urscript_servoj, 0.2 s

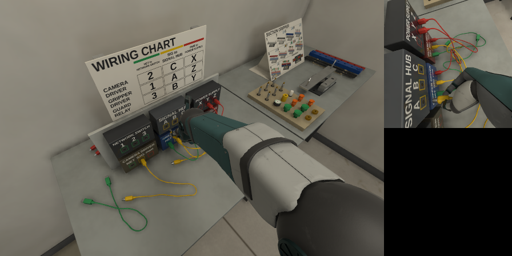R joints -75 27 96 30 126, 203 622 160, -30 77 -56, 59 -30 -75, 1, tips 9 34 125, 16 56 126, 7 44 64. Torso joints 598. Base. Head 53 49. Camera -13 235 698, 40 52 -75, 79 -61 0
servoj([-1.3151, 0.4689, 1.6794, 0.5262, 2.1934])
rq_move(251)
set_thumb([0.009, 0.034, 0.125])
set_index([0.016, 0.056, 0.126])
set_middle([0.007, 0.044, 0.064])
set_torso([0.598])
set_base([0.000, 0.000, 0.0000])
set_head([0.9184, 0.8491])

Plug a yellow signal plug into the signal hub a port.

servoj([-1.3093, 0.4518, 1.7177, 0.4843, 2.1490])
rq_move(255)
set_thumb([0.012, 0.043, 0.122])
set_index([0.018, 0.046, 0.123])
set_base([0.000, 0.000, -0.0001])
